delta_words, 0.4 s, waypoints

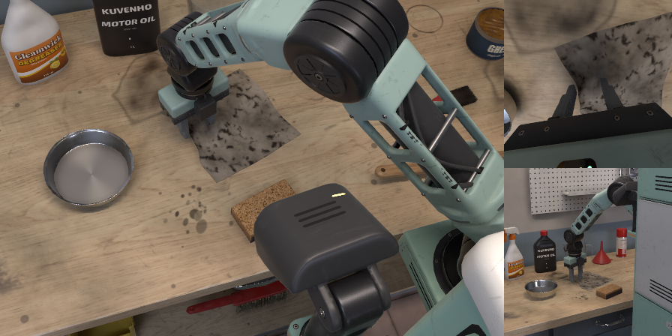R -35 926 630, 4 100 3, 81 -6 58, 45. Camera 952, 6 86 50, 100 -7 0

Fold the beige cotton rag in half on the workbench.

R right 7 up 6 away 5 tipaway 3 tipright 4
